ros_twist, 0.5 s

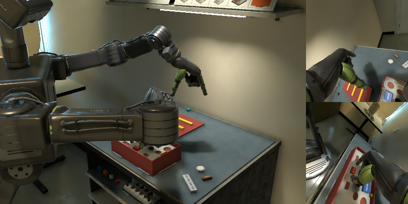R 359 64 83, 2 -2 -100, -47 88 -2, 24, tips 15 20 124, 15 74 125, 7 44 74, -10 40 66, -22 39 60. L 558 62 256, 0 0 -100, -98 20 1, 72, tips 15 12 123, 15 -106 124, 6 -43 75, -10 -40 66, -21 -39 60. Base. Camera 202 -884 640, 21 90 -38, 97 -24 -2

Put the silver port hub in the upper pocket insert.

right_twist: {linear: {x: -0.040, y: -0.232, z: 0.048}, angular: {x: 0.02, y: 0.00, z: -0.95}}
right_gripper: {position: 0.024}
right_thumb: {thumb_x: 0.000, thumb_y: 0.000, thumb_z: 0.000}
right_index: {index_x: 0.000, index_y: 0.000, index_z: 0.000}
right_middle: {middle_x: 0.000, middle_y: 0.000, middle_z: 0.000}
right_ring: {ring_x: 0.000, ring_y: 0.000, ring_z: 0.000}
right_little: {little_x: 0.000, little_y: 0.000, little_z: 0.000}
left_twist: {linear: {x: -0.054, y: -0.164, z: -0.150}, angular: {x: 0.00, y: -0.01, z: -1.17}}
left_gripper: {position: 0.071}
left_thumb: {thumb_x: 0.000, thumb_y: 0.000, thumb_z: 0.000}
left_index: {index_x: 0.000, index_y: 0.000, index_z: 0.000}
left_middle: {middle_x: 0.000, middle_y: 0.000, middle_z: 0.000}
left_ring: {ring_x: 0.000, ring_y: 0.000, ring_z: 0.000}
left_little: {little_x: 0.000, little_y: 0.000, little_z: 0.000}
cmd_vel: {linear: {x: 0.000, y: 0.000}, angular: {z: 0.000}}
